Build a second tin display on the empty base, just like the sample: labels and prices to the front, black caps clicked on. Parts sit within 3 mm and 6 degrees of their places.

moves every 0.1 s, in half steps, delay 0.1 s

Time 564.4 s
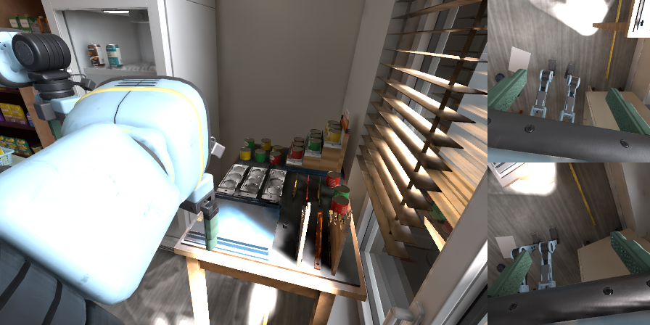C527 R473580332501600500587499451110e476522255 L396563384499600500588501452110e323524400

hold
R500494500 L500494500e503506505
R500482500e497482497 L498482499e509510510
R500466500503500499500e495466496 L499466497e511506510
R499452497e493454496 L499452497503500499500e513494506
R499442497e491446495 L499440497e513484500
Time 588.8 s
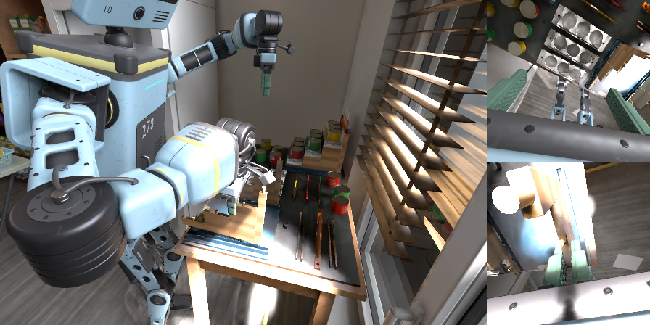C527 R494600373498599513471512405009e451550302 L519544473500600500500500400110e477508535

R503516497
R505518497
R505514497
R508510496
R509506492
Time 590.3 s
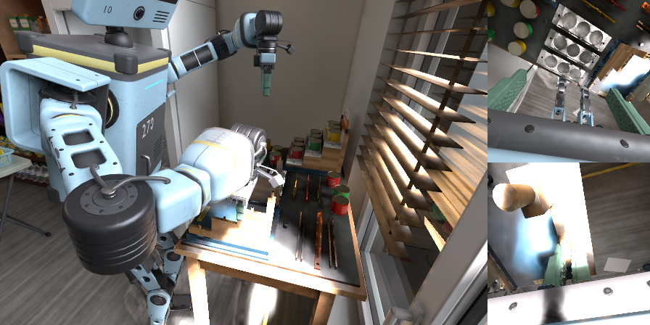C527 R498607373499600500472500404009e458553309 L519544473500600500500500400110e477508535

R491512503499500496500
hold
hold
hold
R498506499502500501519 L498522499500516500467
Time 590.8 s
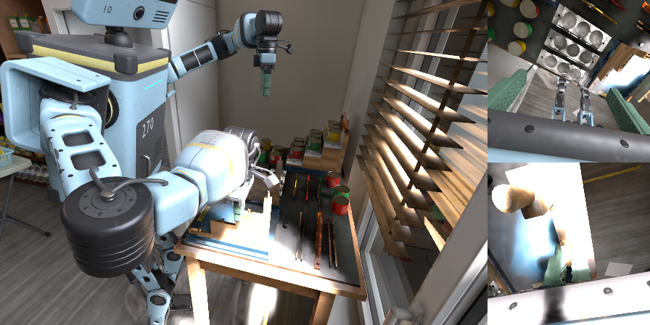C527 R498607374500600499472500404009e458553308 L519544473500600500500500400110e477508535

R498500499 L498550499500536500500
R500462500499500502500 L498576499500552500500
R502428501 L498588499498564499500
R501446503 L496598501500570500500e506550515
R500484500 L496602499501572498500e504548512
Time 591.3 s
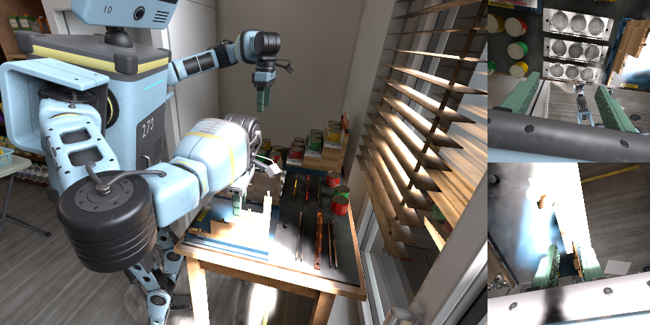C527 R498598374500600500471500404028e459550308 L518564473500600500452500412077e479520538

R498510499 L497602497501572498500e503550509
R500520500 L496600499500570500500e504552508
R500516500 L496600499500570500500e503552505
L496602501500572500500e503552503
L496598499499572497500e502548501
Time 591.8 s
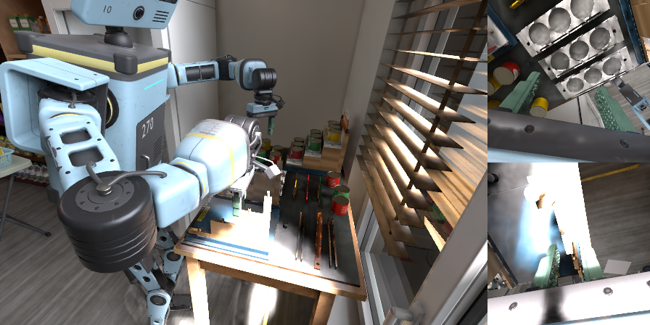C527 R498601374499600500472500404028e458551308 L517592472500600500408500462077e480533540

L496600499500572500500e501550498
L496596499500570500500e502546494
L496590499501564498500e500540494
L496574499501550498500e499534496
L500546500498536499500e499520496
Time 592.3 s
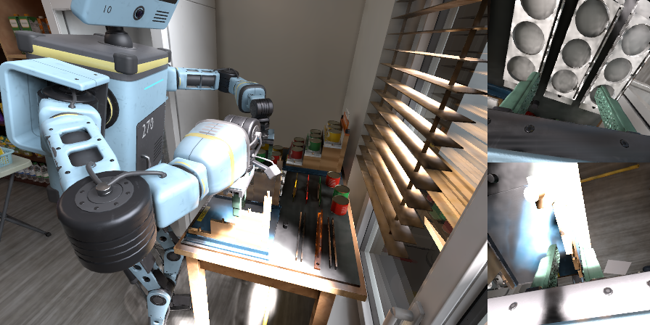C527 R498601374499600500472499404028e458551308 L516616472500600500402500521077e481545538

L500526500500518500500
L500508500
hold
hold
L494524506
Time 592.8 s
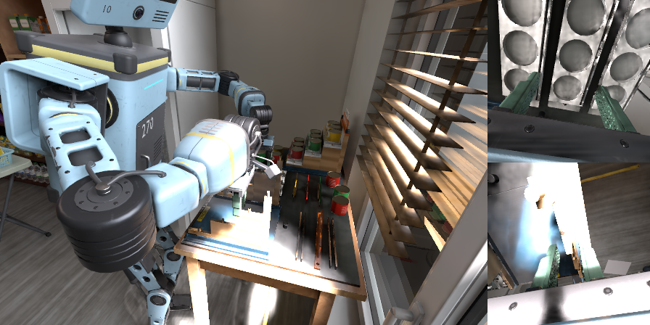C527 R498601374499600500472499404028e458551308 L516619472500600500404500529077e481546538

L487550513
L488564511
L496558505500498500500
L497542501
L500524500
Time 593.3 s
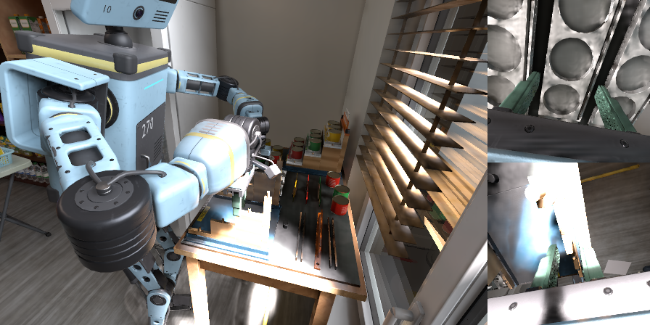C527 R498601374499600500472499404028e458551308 L514633474500600500404499528077e479554538

L500510500
L500504500
hold
L500500500500500500460
L500500500500500500460
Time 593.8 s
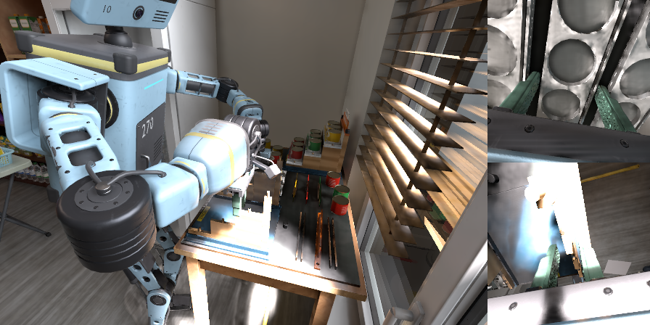C527 R498601374499600500472499404028e458551308 L514634474500600500404500528070e479554538

L500500500500500500460
L500500500500500500490
L500498500500500500490
L500488500500500500490
L500474500
L500458500
L500452500
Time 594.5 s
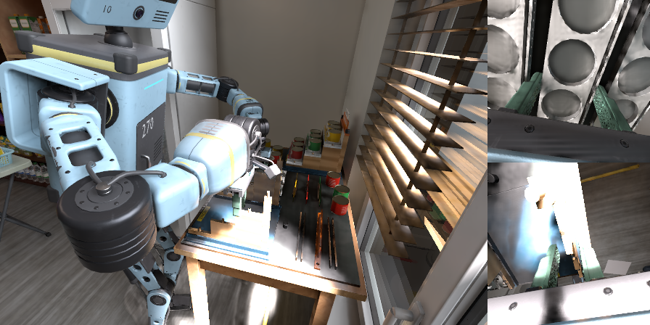C527 R498601374499600500472499404028e458551308 L514631474500600501404500528070e479552539

L500468500
hold
hold
hold
R500482500 L491468497e503478505
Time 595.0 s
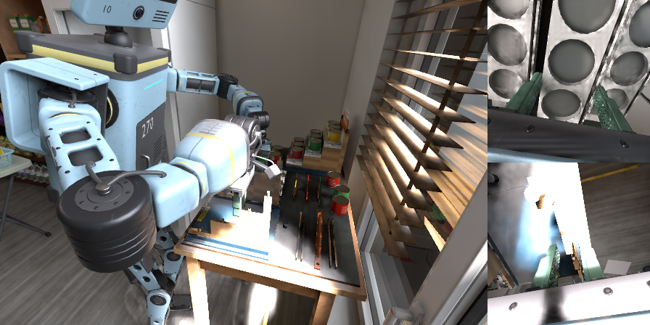C527 R498601374499600500472499404028e458551308 L514626474500600501404499528070e479550539

R500466500 L480436491500498500500e501462511
R500464500 L465418480497496501500e499458508
R500472500 L448418466
R500484500 L434430444497498501500
L426448425500498500500
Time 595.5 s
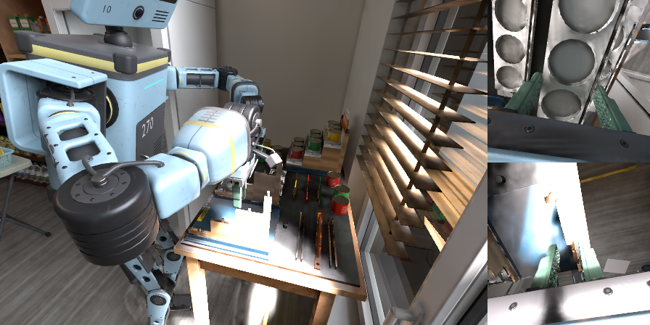C527 R498593374499600500472500404028e459548308 L502606466500600499403500525070e480541540

L420470410503500499500
L419488401503500499500
L426508395e536506398
L433526393499502502500e531518390
L446548397499506504500e519534393
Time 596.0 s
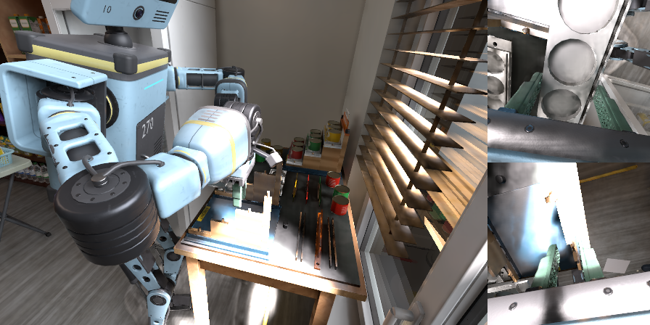C527 R498593374499600500471499404028e459548308 L482605440501600501403500525070e489541515

L460562406
L475558430497502501500
L485548457
L496526482496500499500
L499508496
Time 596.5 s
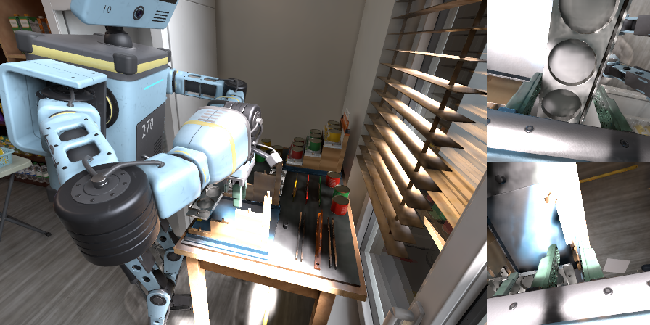C527 R498593374499600500472499404028e459548308 L476618424500600500404500528070e490551498

hold
hold
L505506485
L508510471
L507512466
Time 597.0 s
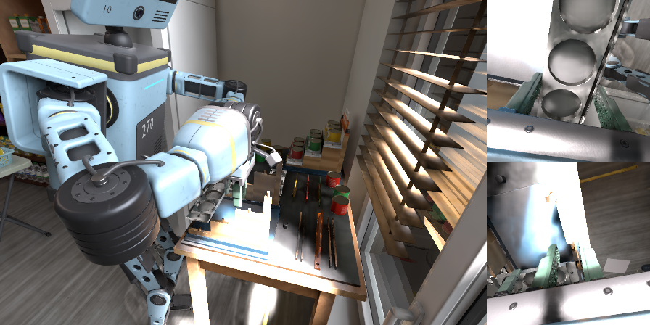C527 R498593374499600500471499404028e459548308 L477620421500600500404500528070e490552496

L508510471500500500500
L506508483
L504508495
L501508498
L500508500
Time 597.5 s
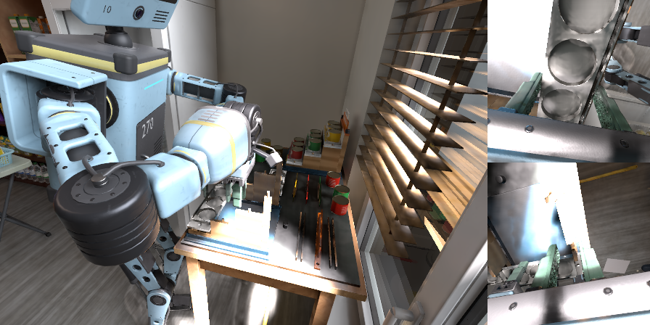C527 R498593374499600500472499404028e459548308 L478622417500600500404500528070e489553492

L500510500
L500512500
L500514500
L500516500
L500512500
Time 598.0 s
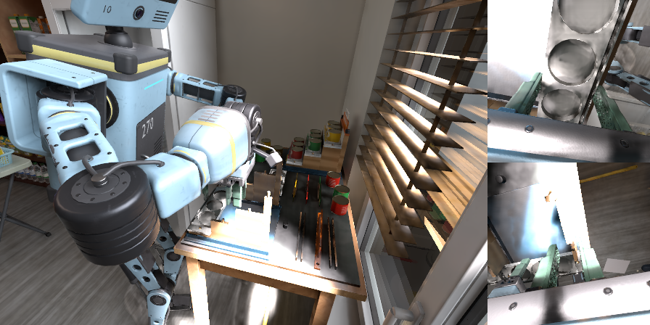C527 R498593374499600500472500404028e459548308 L478626417500600500404500528070e489555491

hold
hold
hold
L500492500
L500476500
L500464500
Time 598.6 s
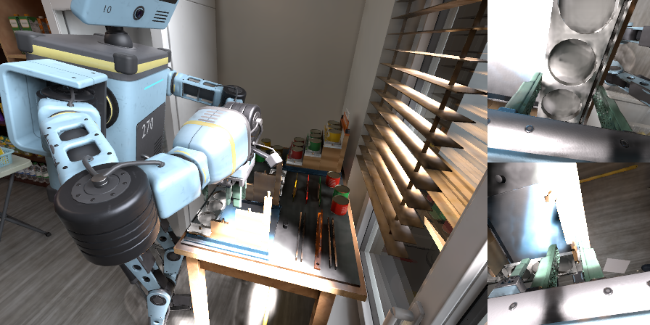C527 R498593374499600500472500404028e459548308 L478624417500600500404500528070e489554492

L497466501
L497480501
hold
hold
hold
L505512497e501500498
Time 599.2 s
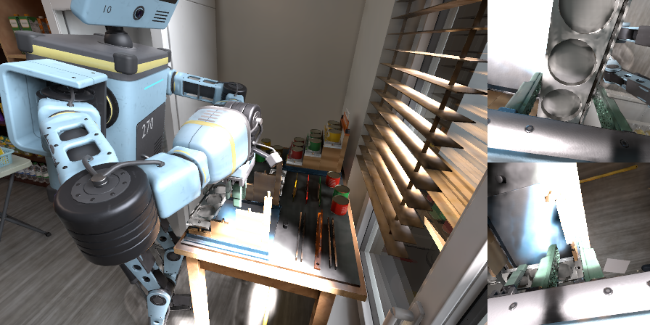C527 R498593374499600500472500404028e459548308 L478619417500600500404500527070e489552492

L508522496497500501500e498506499
L505520497
L504512499
L504510499
L504510499498500499500
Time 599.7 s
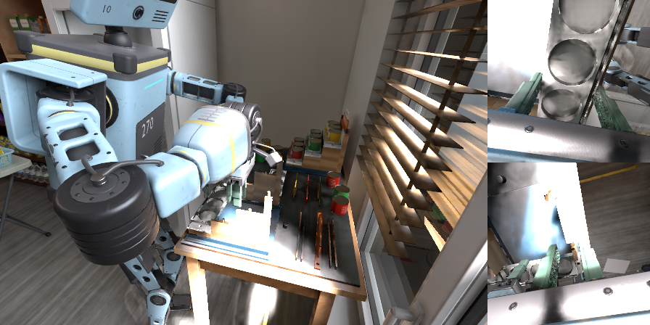C527 R498593374499600500471500404028e459548308 L478623416499600499404499528070e489553492

L504514499
L504518499
L507518498
L507518498
L506516500
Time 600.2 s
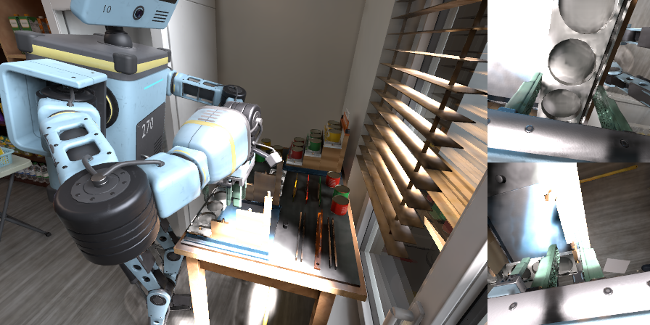C527 R498593374499600500472500404028e459548308 L478626416499600498404499528070e489555492

hold
hold
hold
R503482499 L506516500501500498510
R503466499 L506514500501500498507
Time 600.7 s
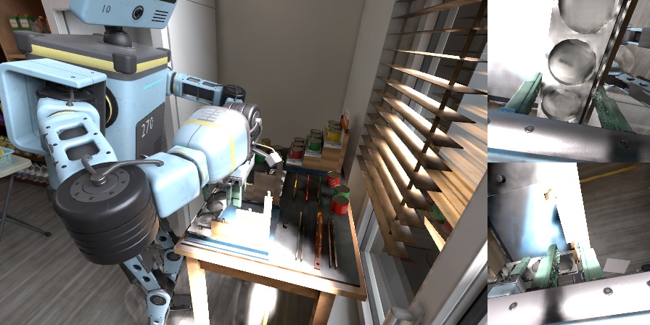C527 R497593374499600500472499404028e459548308 L478626416499600498404499528070e489555492

R503464499 L504494499500500500500
R500468500 L502460501
R497482501 L506444513
L513442530
R502502501500500500500 L526440561
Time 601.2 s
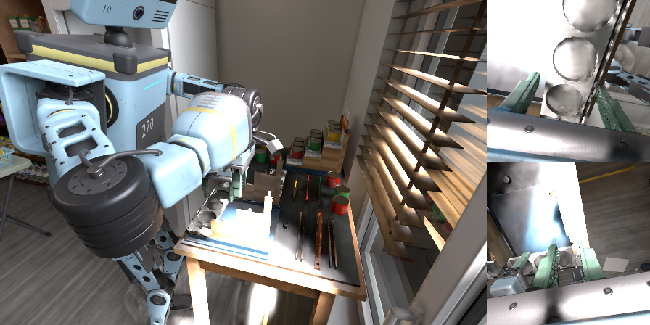C527 R498586374499600500472500404028e460545308 L480619418499600498404500528077e490551496

L538440589500500500460e503454592
R500500500 L547446606500500500460e495456608
Re499492497 L549456613502500501460e486466611
L554474617502500501460e476476610
L555486618
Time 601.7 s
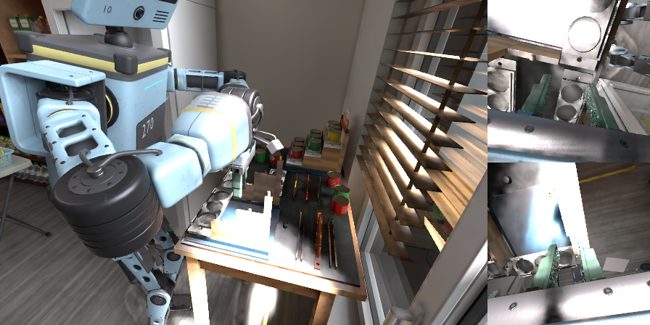C527 R498586374500600500472500404028e460544308 L492604447499600499404500528026e487541524

L557504618503500499500
L557514618
L560522617
L561524615e457502566
R500500500 L560528611e461502554
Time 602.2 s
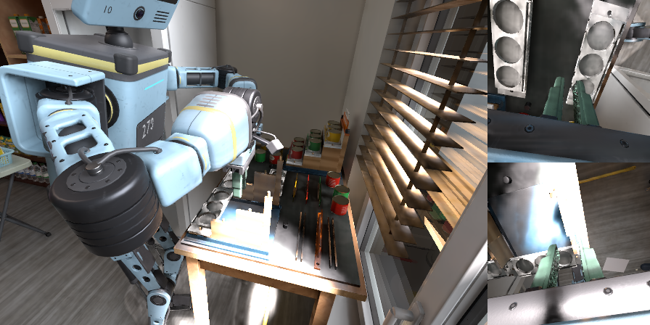C527 R498586374500600500472500404028e460544308 L507607476500600499404500528014e476541547

L558530604e465506543
L544528584
L531520559
L516512528
L506504508
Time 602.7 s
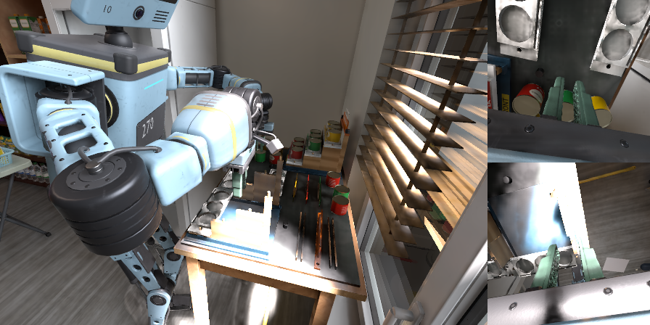C527 R498586374499600500472500404028e460544308 L518614498499600499404499528014e469543555

hold
hold
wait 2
L499500497
hold
hold
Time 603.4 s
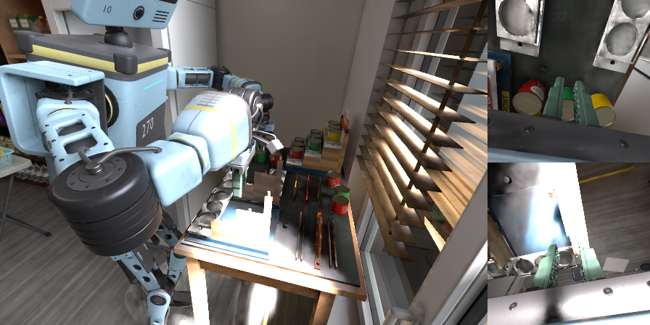C527 R498586374499600500472500404028e460544308 L518614498500600500404500528014e469543555

hold
B500501497
B500504487
B501509472
B502514458
B503517447
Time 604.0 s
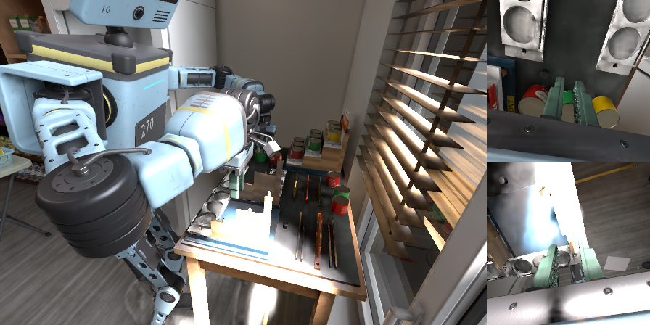C527 R494586371500600500466500406028e451544308 L522614493500600500406500533014e479543553

B504520438
B504523431
B504524427
B504523427
L500500500 B505522430
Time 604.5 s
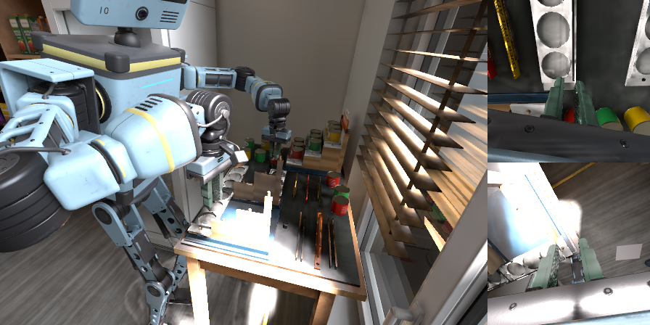C527 R478586362500600500444500417028e419544312 L535614474499600500417500556014e509543541

B504521436
B503518444
B502514456
B502510469
B501505483
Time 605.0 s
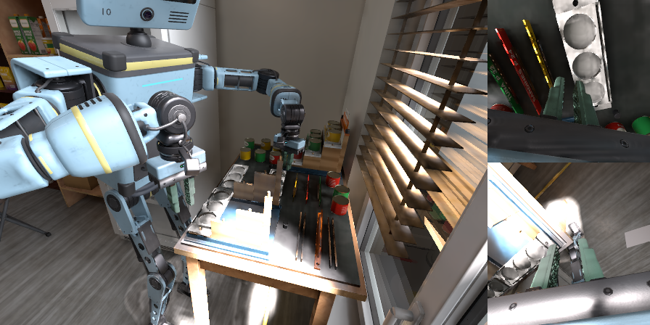C527 R463586358500600500428500431028e397544320 L543614455499600500430500572014e529543528

hold
hold
hold
hold
hold
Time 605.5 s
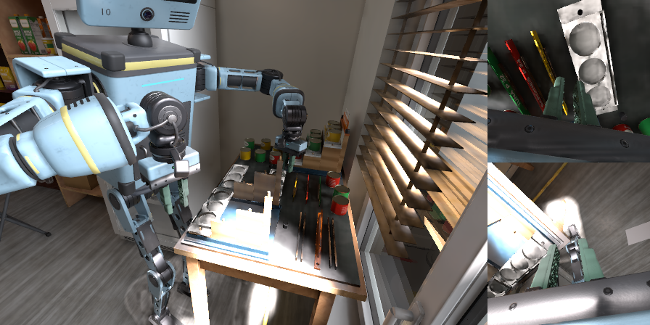C527 R462586357499600500427500432028e396544320 L543614453500600500432500573014e530543527

hold
hold
L526506504500482500500
L558512511500464500500
L583518515500448500500
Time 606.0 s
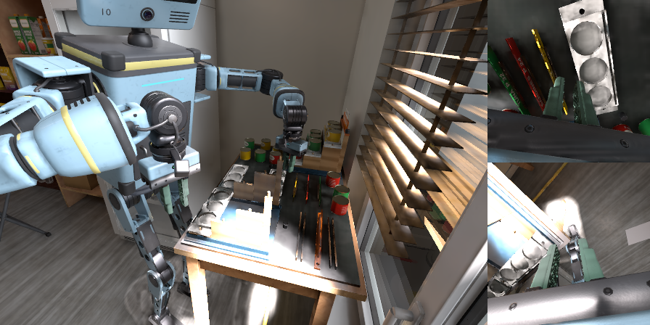C527 R462586357500600500427500432028e396544320 L549615454499600500423500563014e530544527

L594518517500440500500
L579516516500448500500
L557512513501464498500
L530506506501482498500
hold
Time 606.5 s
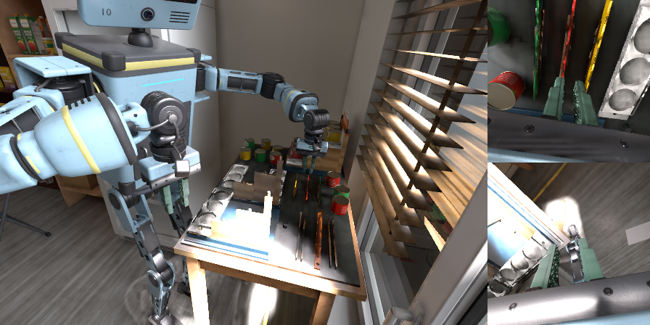C527 R462586357499600500427500432028e396544320 L566619458500600500405500530014e530546523

hold
hold
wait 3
L502500501
hold
hold
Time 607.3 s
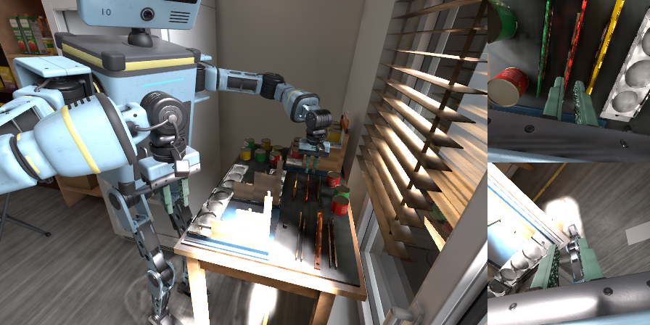C527 R462586357499600500427500432028e396544320 L567619458500600500404500529014e530546523

hold
L501524504500498500500
L501550509502496501500e500516494
L499560508e499520489
L499552502
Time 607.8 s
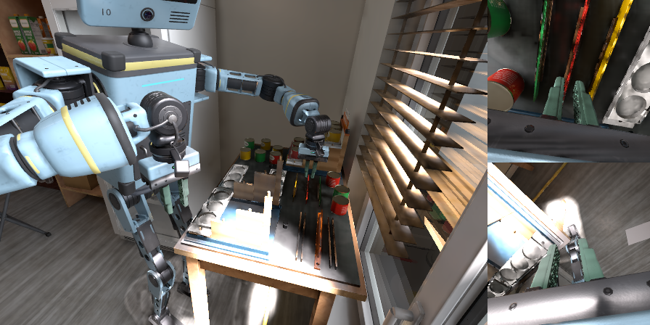C527 R462586357499600500427500432028e396544320 L567627459499600501404499527014e530549522

L500536500
L499524502
L502510501
hold
hold
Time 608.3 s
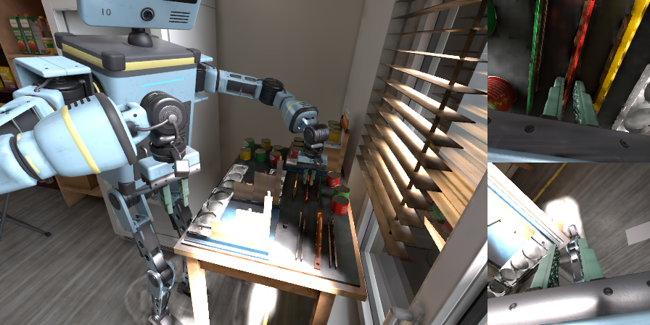C527 R462586357499600500427500432028e396544320 L567633459500600501404500527014e530552521

L498500499500500500486
hold
hold
hold
L500498500
L500488500
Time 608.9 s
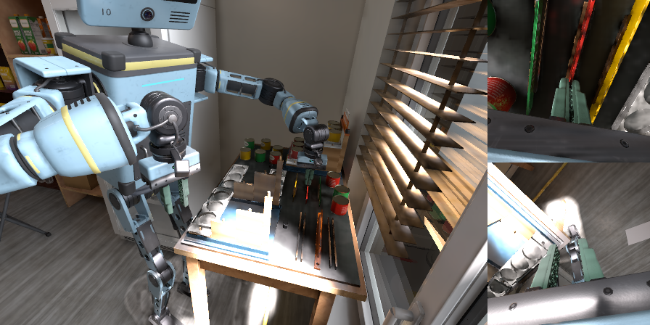C527 R462586357499600500427500432028e396544320 L567633459500600501404500527002e530552521

L500474500
L500460500
L500454500
L500468500
hold
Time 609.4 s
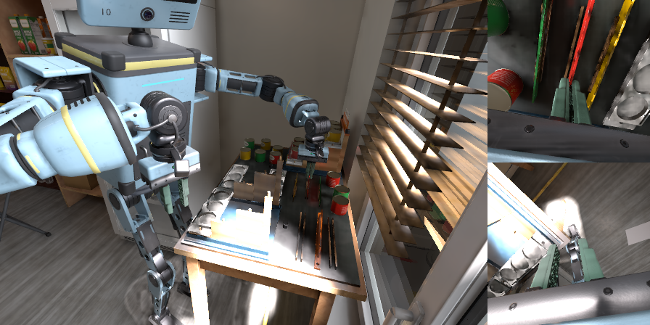C527 R462586357500600500427500432028e396544320 L567624459500600501404500527002e530548523

hold
hold
L475478498
L449452495499500497500
L427428497497500495500e496460543
L412416498497502497500e494456544
